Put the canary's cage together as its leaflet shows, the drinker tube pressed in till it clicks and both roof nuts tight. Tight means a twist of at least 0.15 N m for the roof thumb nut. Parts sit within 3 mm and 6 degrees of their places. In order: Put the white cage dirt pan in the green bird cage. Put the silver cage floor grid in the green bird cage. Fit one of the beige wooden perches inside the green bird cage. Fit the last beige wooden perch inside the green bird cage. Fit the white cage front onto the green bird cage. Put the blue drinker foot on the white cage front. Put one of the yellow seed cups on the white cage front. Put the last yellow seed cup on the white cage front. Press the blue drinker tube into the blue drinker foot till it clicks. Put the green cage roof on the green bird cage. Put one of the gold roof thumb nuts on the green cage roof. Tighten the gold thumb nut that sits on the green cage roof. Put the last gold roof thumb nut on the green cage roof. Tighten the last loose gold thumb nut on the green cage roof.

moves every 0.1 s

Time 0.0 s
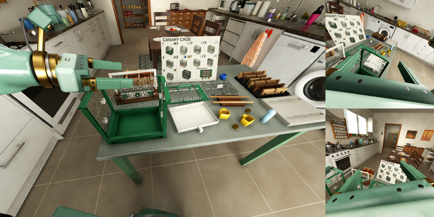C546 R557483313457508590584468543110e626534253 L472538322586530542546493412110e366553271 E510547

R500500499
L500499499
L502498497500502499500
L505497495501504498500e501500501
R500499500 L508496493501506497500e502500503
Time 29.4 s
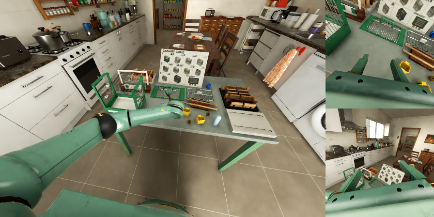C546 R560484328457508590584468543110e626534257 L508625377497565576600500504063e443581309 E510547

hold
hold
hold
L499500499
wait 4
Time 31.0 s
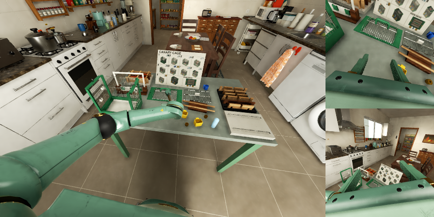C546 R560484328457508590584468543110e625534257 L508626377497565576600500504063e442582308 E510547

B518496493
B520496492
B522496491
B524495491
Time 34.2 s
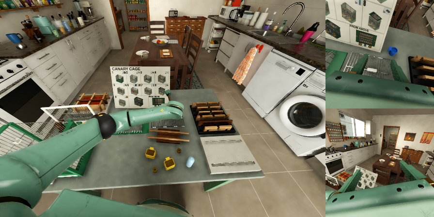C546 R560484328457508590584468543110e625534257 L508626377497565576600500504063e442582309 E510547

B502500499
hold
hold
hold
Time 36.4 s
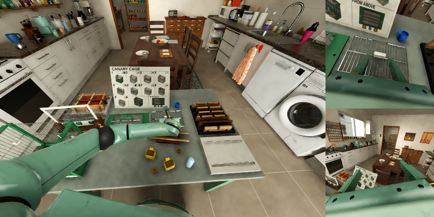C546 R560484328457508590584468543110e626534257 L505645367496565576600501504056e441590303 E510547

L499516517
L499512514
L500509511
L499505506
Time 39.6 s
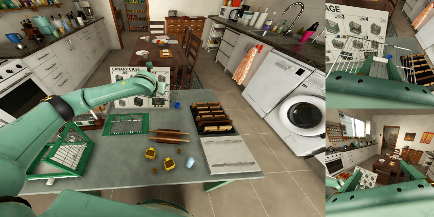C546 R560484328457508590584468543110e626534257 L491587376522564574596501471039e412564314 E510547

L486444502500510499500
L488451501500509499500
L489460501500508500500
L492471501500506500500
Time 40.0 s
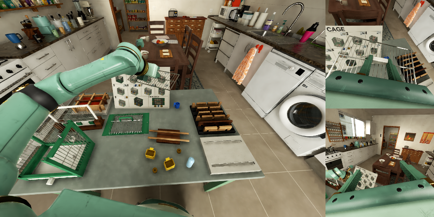C546 R560484328457508590584468543110e626534257 L486569377531564570591500459039e404553314 E510547

L495480501500504500500
L498489500
hold
hold
hold
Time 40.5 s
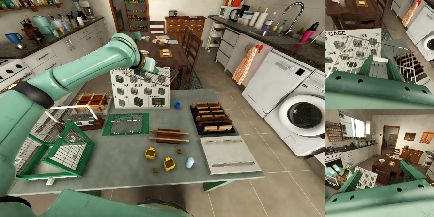C546 R560484328457508590584468543110e626534257 L485565377533564569590500457039e403551314 E510547

B498501503
B491504512
B480509524
B470513536
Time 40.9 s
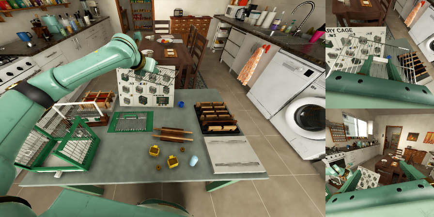C547 R560484328457508590584469544110e626534256 L485566377533564569590500457039e404551315 E510547

L496497496501500499500 B460516547
B453519557
B447521564
B444522568
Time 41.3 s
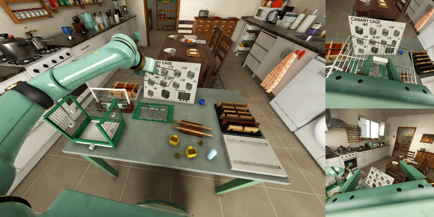C547 R560484328457508590584468544110e628534256 L485565377533564570590500457039e407551318 E510547

B443523569
B444522567
B447521563
B453519556
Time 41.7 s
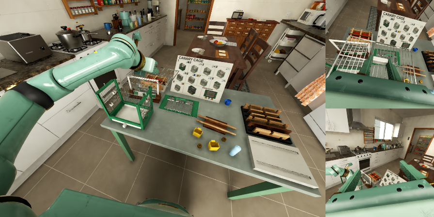C546 R560484328457508590584468543110e628534257 L485565377533563570590500457039e406551318 E510547

B461516547
B471513536
B481509523
hold
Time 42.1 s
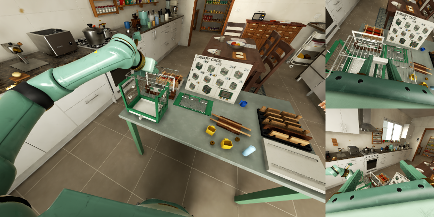C546 R560484328457508590584468543110e627534258 L485565377534563570590500457039e404551315 E510547

hold
hold
hold
L498498499
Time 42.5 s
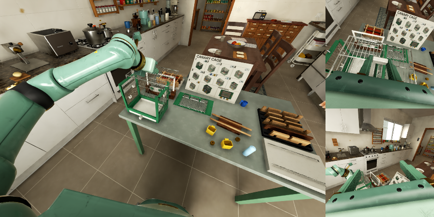C546 R560484328457508590584468543110e626534257 L485565377533564570590500457039e403551313 E510547

hold
hold
hold
hold
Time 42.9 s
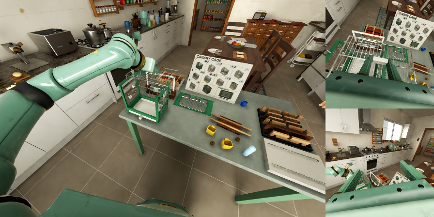C546 R560484328457508590584468543110e626534257 L485565377533564570590500457039e402551313 E510547

hold
L486499500
L471499501
L453499500
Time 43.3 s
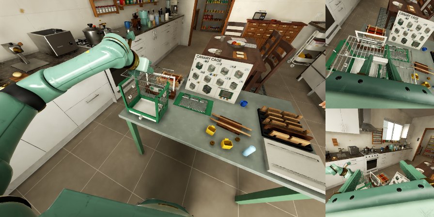C546 R560484328457508590584468543110e626534257 L477565378533564570590500457039e398551311 E510547

L441501498
L435505494
L435509490
L439516483
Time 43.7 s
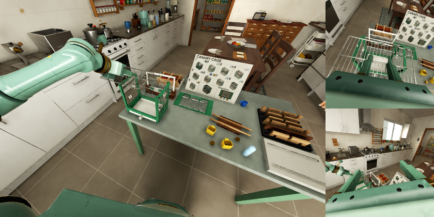C546 R560484328457508590584468544110e626534257 L451568375533563570590500457039e379550296 E510547

L444524476
L452534472
L460542470
L474551472
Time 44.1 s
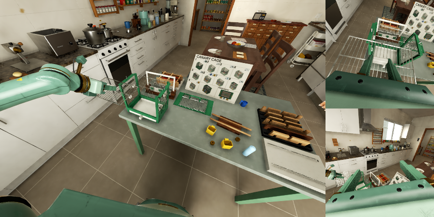C546 R560484328457508590584468544110e626534257 L432583363533563570590500457039e365545275 E510547

L487558476
L502562482
L515562487
L527559492
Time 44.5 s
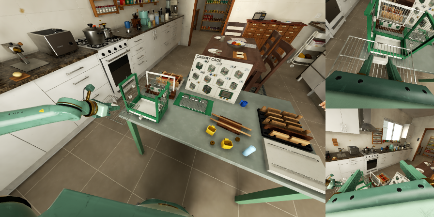C546 R560484328457508590584468543110e626534257 L434609356534564569590500456039e364549271 E510547

L533554496
L534546498
L531536500
L524525501e517525513
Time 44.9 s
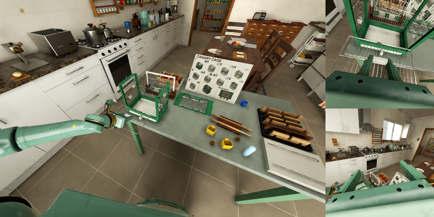C546 R560484328457508590584468543110e626534257 L448627355534564569590500457039e372566279 E510547

L517517501
L508508500
L503502499
hold
hold
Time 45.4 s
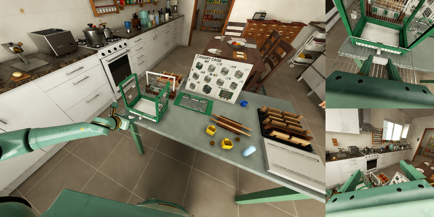C546 R560484328457508590584468543110e626534257 L451630356534564569590500457039e375570281 E510547

hold
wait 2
L503499507500500501500
L508499515
L512502524499500501500
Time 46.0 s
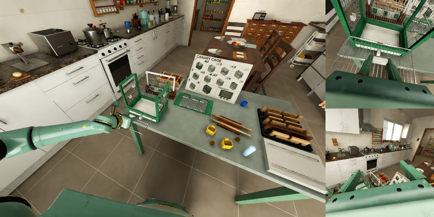C546 R560484328457508590584468543110e626534257 L452630359533564569590501457039e377571283 E510547

L515504530
L516505534
L516504534
L516504534
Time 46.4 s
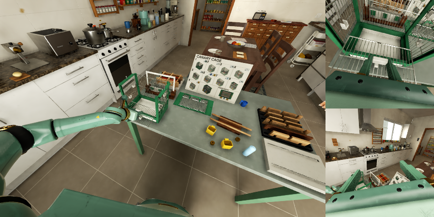C546 R560484328457508590584468543110e626534257 L459632372533565569590501456039e387574292 E510547

L516505534
L516504534500500501500
L515503532499500502500
L513499528498500504500
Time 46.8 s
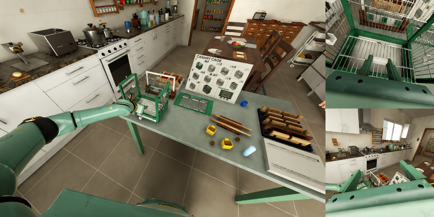C546 R560484328457508590584468543110e626534257 L465635386532566568590502456039e398575302 E510547

L511496523497500506500
L509497517496500507500
L507500513496500506500
L504505507
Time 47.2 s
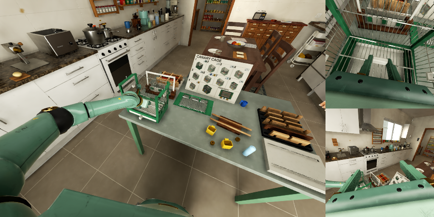C546 R560484328457508590584468543110e626534257 L469634395526572565589507456039e408572309 E510547

L502507503
L503506502
L505503503
L503504501501500498500
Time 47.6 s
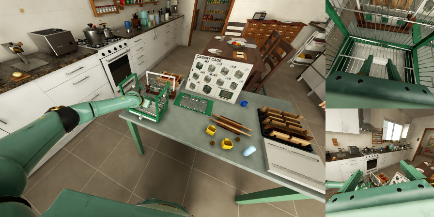C546 R560484328457508590584468543110e626534257 L470638396525573564590508456039e412573310 E510547

L502503500503500496500
L501504499504500496500
L501505499504500496500
L501506499503500496500
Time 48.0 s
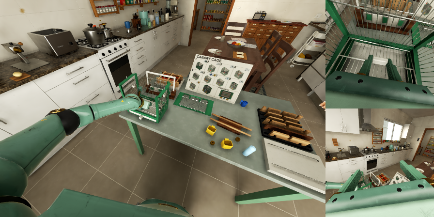C546 R560484328457508590584468543110e626534258 L470639396529569567590505456039e411575309 E510547

L501506498502500496500
L500506498502500497500
L500506498502500498500
L500504499501500499500
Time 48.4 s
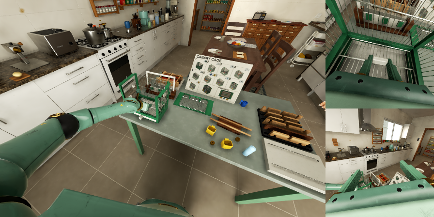C546 R560484328457508590584468543110e626534257 L470642396533564569590501457039e410578306 E510547

hold
hold
L500496498501500500500
L500491497504500499500
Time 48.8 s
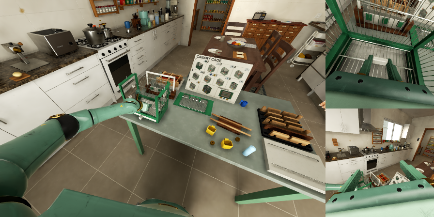C546 R560484328457508590584468543110e626534257 L470642396533564570590501457039e410579306 E510547

L500487497505500497500
L500488497505500497500
L500492498
L499497499501500499500
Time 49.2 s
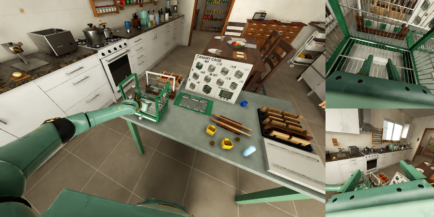C546 R560484328457508590584468543110e626534257 L470637395534558573590501457039e407580303 E510547

hold
hold
hold
hold
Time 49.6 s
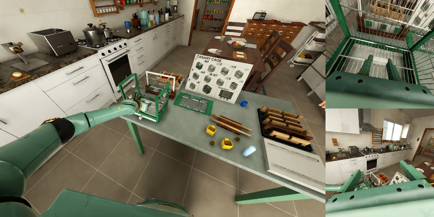C546 R560484328457508590584468543110e626534257 L469637395535558574590501457039e407580303 E510547

L500493500498500504500
L499489501495501508500
L499493501495501508500
L499500501496500506500
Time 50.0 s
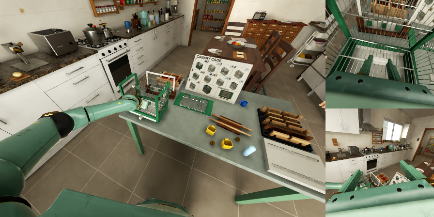C546 R560484328457508590584468543110e626534257 L469635395530565570590506456039e407576306 E510547

L501505501
L503506501
L504505501
L503503502501500499500
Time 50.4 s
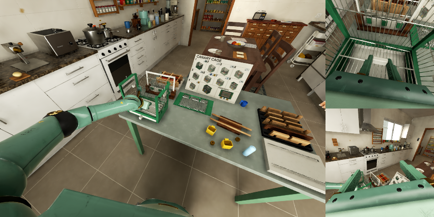C546 R560484328457508590584468543110e626534257 L470638396528566569590507456039e409576307 E510547

L502504501502500498500
L501503500503500497500
L500504499504500496500
L500506499502500496500
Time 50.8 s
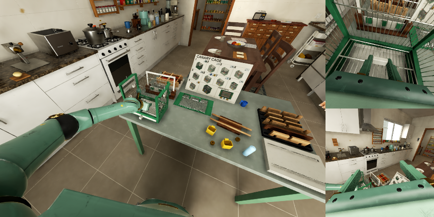C546 R560484328457508590584468543110e626534257 L470640396531563571590504456039e410578306 E510547

L500506499502500496500
L500506499502500497500
L499506499502500497500
L499506499502500498500
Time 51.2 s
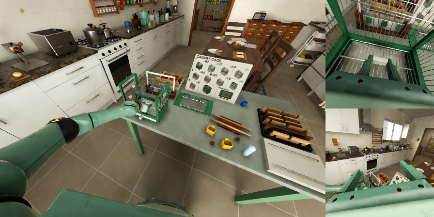C546 R560484328457508590584468543110e626534257 L470642396535558573590501457039e410581304 E510547

hold
hold
hold
L499502499499500501517
hold
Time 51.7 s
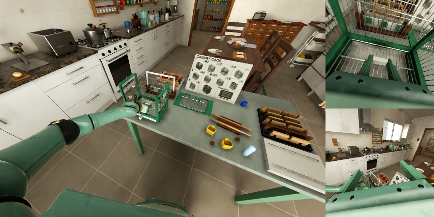C546 R560484328457508590584468543110e626534257 L470642396535557574590501457047e410583303 E510547

hold
hold
L498495496
L495487489
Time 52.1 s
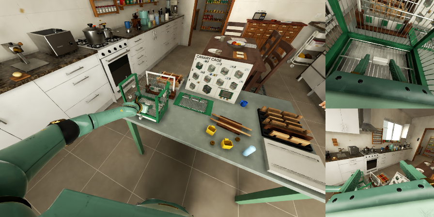C546 R560484328457508590584468543110e626534257 L469642395535558574590501457056e409582303 E510547

L491479482
L488473477
L490464476498498499503
L495455478496495497500
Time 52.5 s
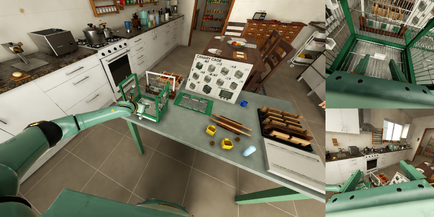C546 R560484328457508590584468543110e626534257 L465631387534559573591500458059e397578299 E510547

L503446483492490494494
L511441490488484491500
L518438494485480490493
L522438495483477489500
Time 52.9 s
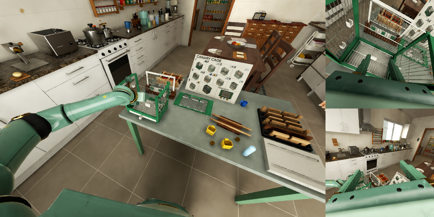C546 R560484328457508590584468543110e626534257 L469608382526566570597485479050e395571302 E510547

L525441494482474489496
L528446493482471490500
L531450492482468492495
L534454491483466495500
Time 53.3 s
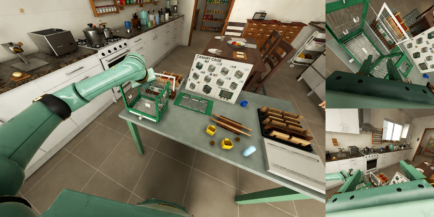C546 R560484328457508590584468543110e626534257 L479586380510580559593471523041e412561315 E510547

L536460491486465498495
L537468491491465501500
L535482491497468504497
L531500493501473506500
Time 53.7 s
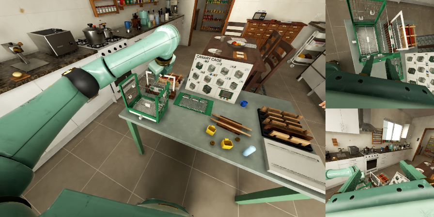C546 R560484328457508590584468543110e626534257 L492574377487587547573476564033e440544322 E510547

L524512495503479506500
L517514497504486504500
L510510498503492502500
L504505498
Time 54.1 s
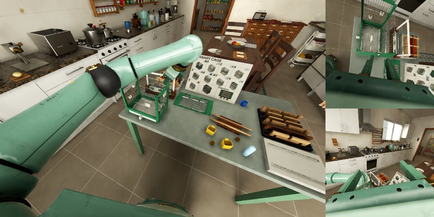C546 R560484328457508590584468543110e626534257 L502578375468584544554478581033e455542320 E510547

L500501499501499500503
hold
L500499499500500500496
hold
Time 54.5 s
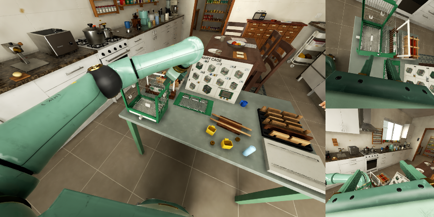C546 R560484328457508590584468543110e626534257 L502579375467583545554478581031e455543320 E510547

hold
hold
B501498500
B503491500
B506482500
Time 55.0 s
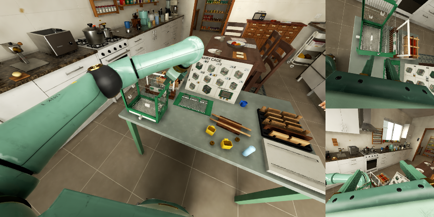C546 R560484328457508590584468543110e627534257 L502578375468583545554477581031e456543320 E510547

B509472500
L503500500 B511463500
B514455501
B517448501
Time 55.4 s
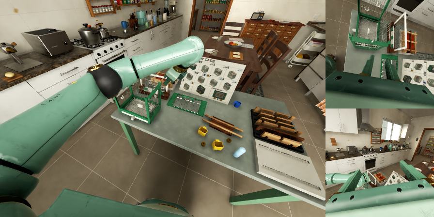C546 R560484328457508590584468543110e626534257 L502578375467583545554478581031e456543320 E510547

B519442500
B520437500
B521433500
B522432500
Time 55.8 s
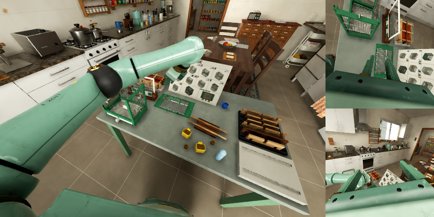C546 R560484328457508590584468543110e626534257 L502579375467583544554478581031e456543320 E510547

B522432500
B521433501
B520437501
L499499499 B519441500
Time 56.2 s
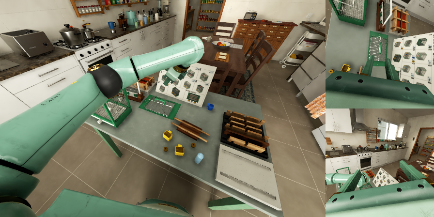C546 R560484328457508590584468543110e625534257 L502579375467583544554478581031e455543320 E510547

B517447500
B515454500
B512462500
B509471500
